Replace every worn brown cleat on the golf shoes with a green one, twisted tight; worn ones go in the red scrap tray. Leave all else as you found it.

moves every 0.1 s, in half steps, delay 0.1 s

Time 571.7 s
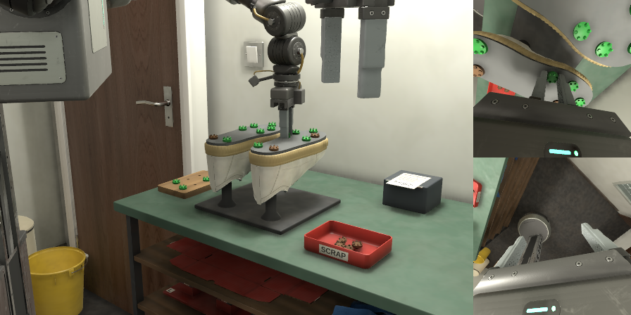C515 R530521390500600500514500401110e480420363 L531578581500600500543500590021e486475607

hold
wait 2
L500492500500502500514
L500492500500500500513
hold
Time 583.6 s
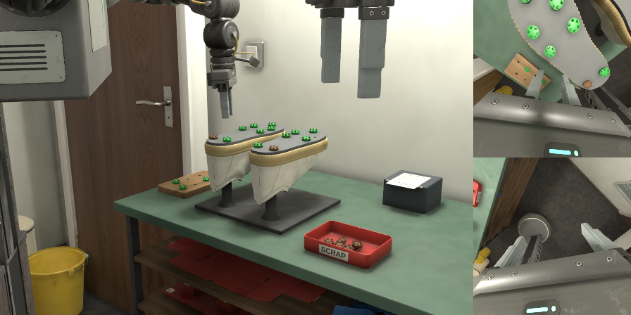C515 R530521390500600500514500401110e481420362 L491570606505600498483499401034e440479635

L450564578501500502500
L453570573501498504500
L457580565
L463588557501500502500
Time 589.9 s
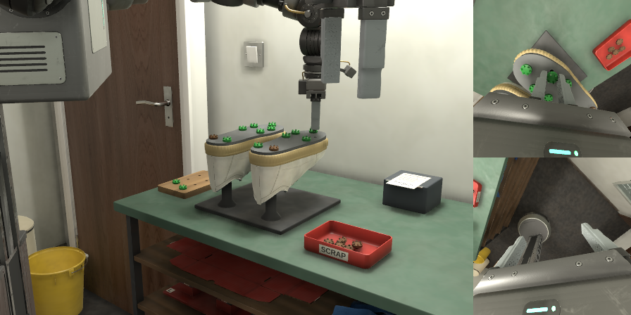C515 R530521390500600500514500401110e480420363 L550573580499600500484500401021e495482596

L500518500
L498510500
L498506500500502500500
L498504500500516500500
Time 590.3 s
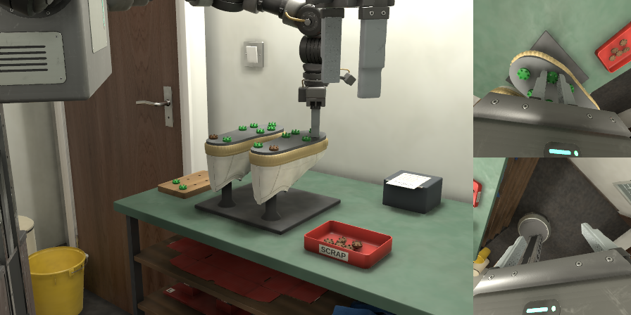C515 R530521390500600500514500401110e480420363 L550577580500600500484500401021e496484595

L498504500500536500500
L498504500500570500500
L498504500500600500500e504478493
L498504500500618500500
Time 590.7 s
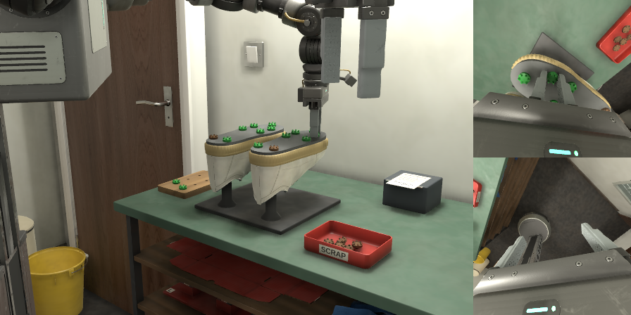C515 R530521390500600500514500401110e480420363 L550578580500600500461500408021e496483595

L498504500500622500500
L500504500500622500500e503488497
L500502502500622500500e500500500
L500502502500622500500e499502504
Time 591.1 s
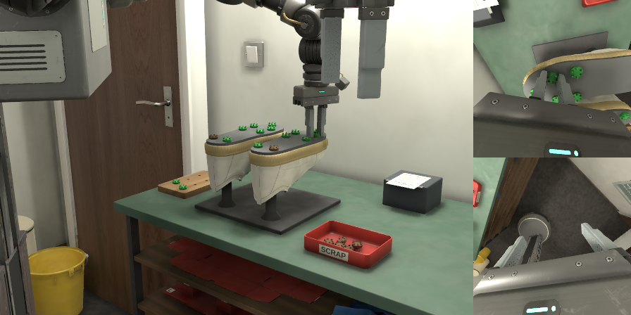C515 R530521390500600500514500401110e481420363 L550578580500600500406500465021e497479593

L500502502500620500500
L500502500500620500500e500502500
L500502500500620500500e499506504
L500502500500620500500
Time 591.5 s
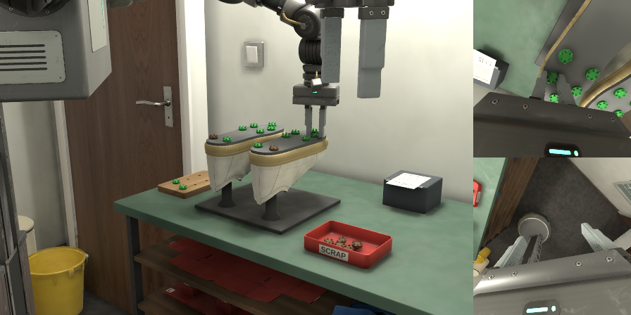C515 R530521390500600500514500401110e481420363 L550578580500600500411500546021e497479593

L500502500500620500500e500500502
L500500500500620498500e497502503
L500500500500614500500e499502506
L500500500500590500500
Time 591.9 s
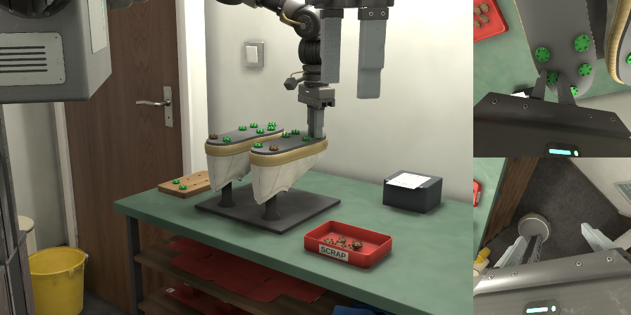C515 R530521390500600500514500401110e480420363 L550578580500600500474500597021e496479594

L500500500500562500500e500504502
L500500500500548500500
L500500500500544500500
L500500500500540500500
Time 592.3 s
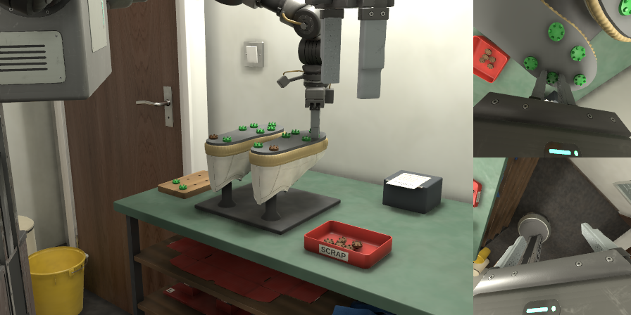C515 R530521390500600500514500401110e481420363 L550578580500600500523500597021e496480594

L500500500500532500500
L500496500500518500500
L500494500
hold
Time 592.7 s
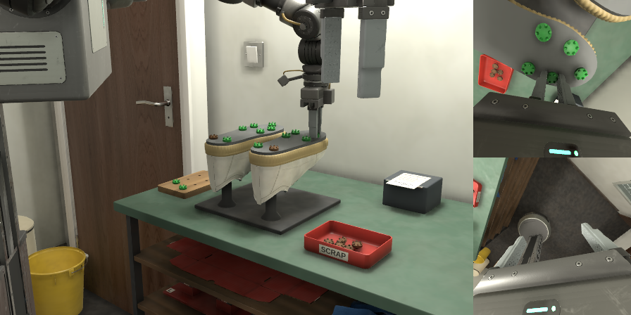C515 R530521390500600500514500401110e480420363 L550578581500600500543500590021e497478593

hold
hold
L500494500500502498514
L500494500500502498513
hold
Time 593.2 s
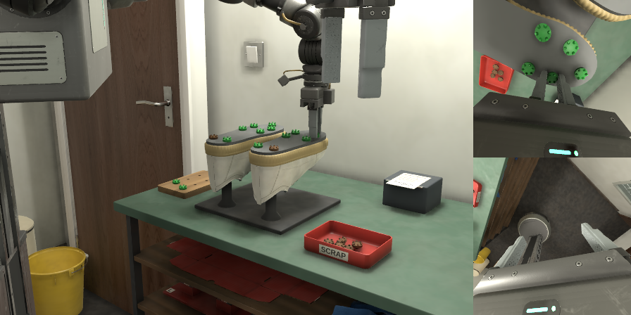C515 R530521390500600500514500401110e480420363 L550578581500600500544500590026e496478593

hold
L498492500
L497474497
L484460482
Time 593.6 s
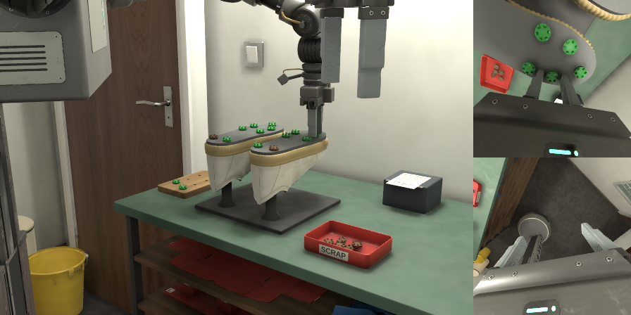C515 R530521390500600500514500401110e480420363 L550577580501600500544499590034e496477594

L463454460
L441464438
L430478427
L423494419
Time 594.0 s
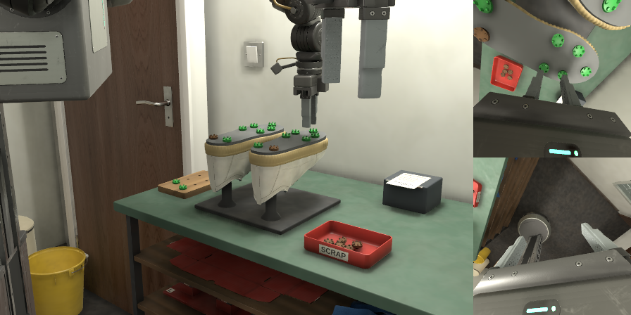C515 R530521390500600500514500401110e481420363 L543569574501600500544499590034e493471597

L426504417
L427510420
L434510428
L447508441
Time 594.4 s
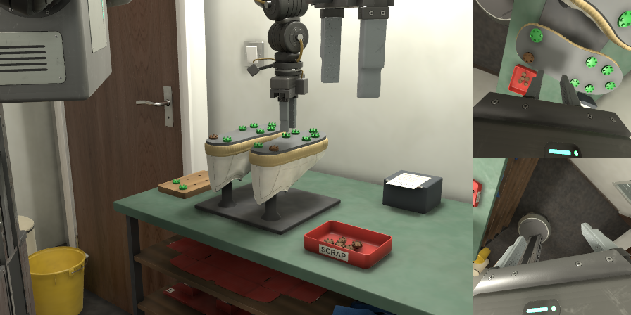C515 R530521390500600500514500401110e481420363 L528569557501600501544499590034e493471598

L463506460
L479504478
hold
L498500500
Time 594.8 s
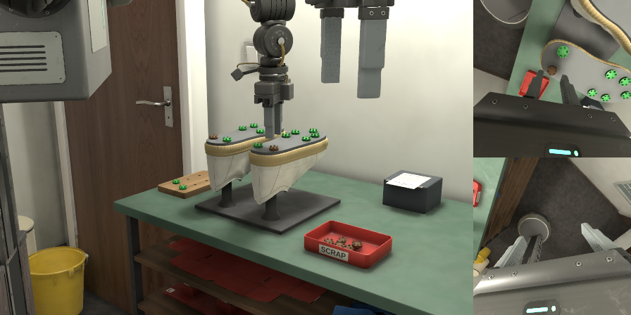C515 R530521390500600500514500401110e481420363 L520570548501600500544499590034e494472595

hold
hold
hold
L502516500
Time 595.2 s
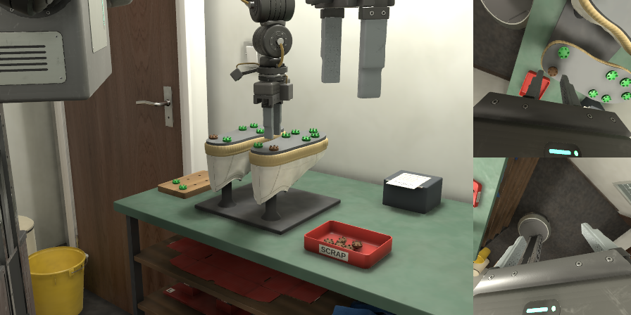C515 R530521390500600500514500401110e481420363 L520570548501600500544499590034e494472595

L504530501
L503538503
L501534502
L502524500
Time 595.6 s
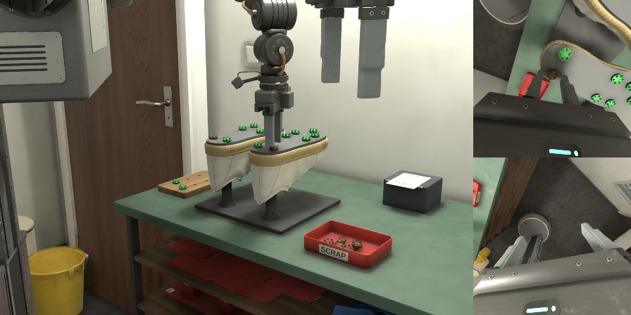C515 R530521390500600500514500401110e480420363 L521576549501600500544499590034e495476595

Le503502497
L500502500
hold
hold
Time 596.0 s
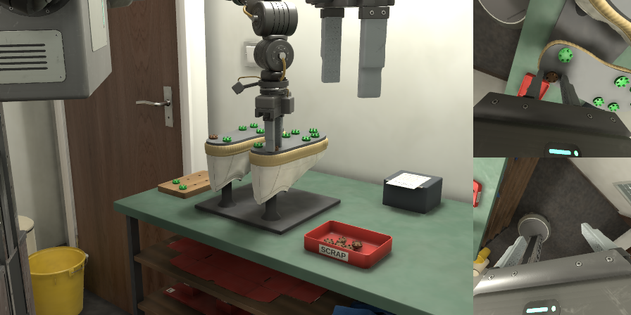C515 R530521390500600500514500401110e481419363 L521578549501600500544499590034e496477594

L500500500500500500466
hold
hold
hold
L500500500500494500500
